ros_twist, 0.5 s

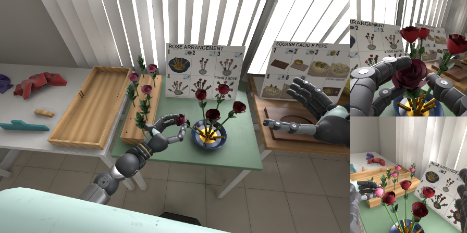R 461 -218 407, 54 84 -7, 84 -52 14, 126, tips 0 -75 145, 23 74 147, 0 74 147, -23 74 147. L 480 70 223, 83 -56 4, -56 -82 9, 45, tips 0 33 145, 23 -6 146, 0 -30 147, -23 -12 147. Base. Camera 125 12 739, 59 11 -80, 18 -98 0

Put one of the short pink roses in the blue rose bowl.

right_twist: {linear: {x: -0.001, y: 0.000, z: 0.000}, angular: {x: 0.00, y: 0.00, z: 0.00}}
right_gripper: {position: 0.126}
right_thumb: {thumb_x: 0.000, thumb_y: 0.000, thumb_z: 0.000}
right_index: {index_x: 0.000, index_y: 0.000, index_z: 0.000}
right_middle: {middle_x: 0.000, middle_y: 0.000, middle_z: 0.000}
right_ring: {ring_x: 0.000, ring_y: 0.000, ring_z: 0.000}
left_twist: {linear: {x: 0.004, y: -0.004, z: -0.004}, angular: {x: 0.00, y: 0.00, z: 0.00}}
left_gripper: {position: 0.030}
left_thumb: {thumb_x: 0.000, thumb_y: -0.004, thumb_z: 0.001}
left_index: {index_x: 0.000, index_y: 0.000, index_z: 0.000}
left_middle: {middle_x: 0.000, middle_y: 0.002, middle_z: 0.000}
left_ring: {ring_x: 0.000, ring_y: 0.002, ring_z: -0.002}
cmd_vel: {linear: {x: 0.000, y: 0.000}, angular: {z: 0.000}}
